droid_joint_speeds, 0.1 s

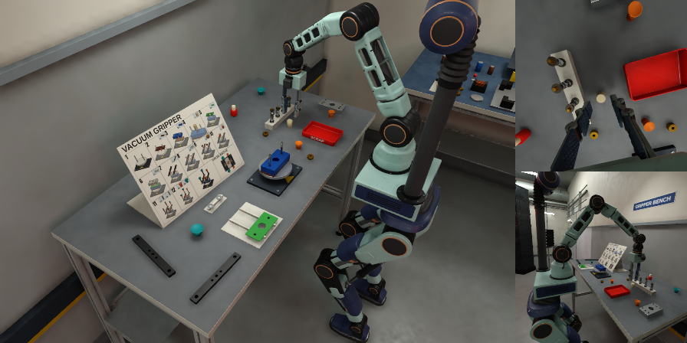R joints 3 29 -16 100 10 52 -114, 508 -134 934, 0 0 -100, -100 0 0, 44. Torso joints 330. Base. Camera -167 1172 1857, 41 -63 -65, -84 -54 0

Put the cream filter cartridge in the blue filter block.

[0.00, 0.00, 0.00, 0.01, 0.00, -0.01, 0.00, 0.68, -0.001, 0.000, 0.000, 0.00]
